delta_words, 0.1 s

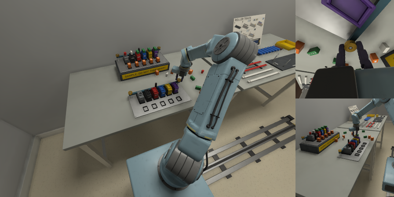R 239 550 639, 0 100 0, -89 0 46, 26. Base. Head -20 50. Camera 616, 0 77 64, 100 0 0

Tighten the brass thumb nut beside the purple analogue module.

R left 2 down 1 near 2 cw 10 close 26 B500500500
